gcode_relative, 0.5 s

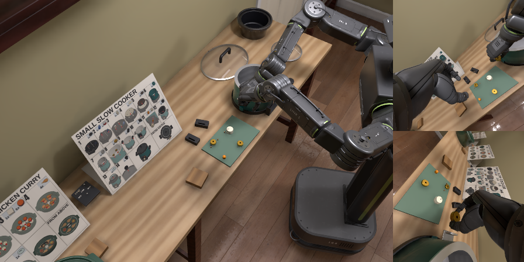R 580 19 146, 20 -18 -96, 70 72 1, 12, tips 13 22 104, 13 55 105, 6 38 53, -8 34 48, -18 34 43. L 563 199 320, -1 -1 -100, -87 49 0, 20, tips 13 -17 104, 13 -62 105, 6 -37 62, -9 -34 55, -19 -34 49. Base. Camera 569 1144 1399, 12 -59 -80, -98 -19 0

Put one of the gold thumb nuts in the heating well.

T1 G91 G1 X-0.8 Y-77.5 Z25.8 A-0.2 B-0.1 C20.0 S0.0
T1 M100 (ring) 0.1 0.9 -1.2
T2 G91 G1 X0.0 Y-0.4 Z0.1 A0.0 B0.0 C0.0 S19.6
